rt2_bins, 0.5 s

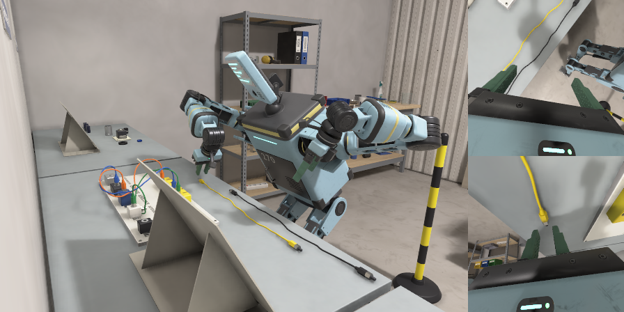R 430 -103 915, -1 -53 -85, 100 -2 1, 27. L 313 393 1034, 19 -43 -88, -90 -43 1, 110. Base. Camera 1016 1109 1354, -51 -82 -27, -85 52 1

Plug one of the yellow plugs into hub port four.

0 128 128 121 127 131 129 193 128 128 128 128 128 128 0 128 128 128
